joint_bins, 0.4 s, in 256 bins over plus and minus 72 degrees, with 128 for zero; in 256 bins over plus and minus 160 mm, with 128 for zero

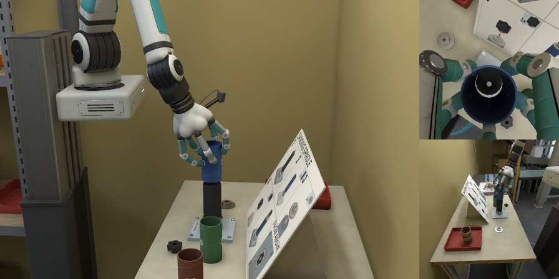R joints 49 17 140 62 30 13, 385 -206 225, 42 19 -89, -40 -84 -37, 51, tips 0 -35 145, 33 -11 146, 19 25 144, -20 28 145, -29 -10 144. Torso joints 861. Camera 393 -1379 619, -1 96 -29, 100 0 -2

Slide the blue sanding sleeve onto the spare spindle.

129 131 128 135 128 120 59 128 128 128 128 128 128 128 128 128 128 128 128 128 128 128 128
